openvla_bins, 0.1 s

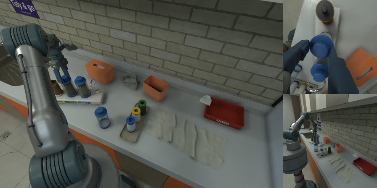R -506 -127 1013, -1 65 76, 22 -74 64, 56. Base. Camera 901, 1 -65 -76

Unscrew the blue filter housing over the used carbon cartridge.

130 128 128 128 146 147 158 128 128 128
